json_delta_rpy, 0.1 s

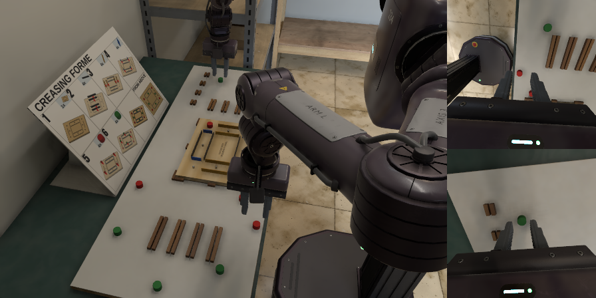R 560 -370 53, 0 0 -100, -100 0 0, 30. L 336 272 137, 0 0 -100, 100 0 0, 32. Base. Camera 295 738 733, 16 -72 -68, -98 -22 0

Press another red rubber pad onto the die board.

{"left": {"position": {"x": 4.6, "y": -12.3, "z": -3.3}, "grip": 0.32}}
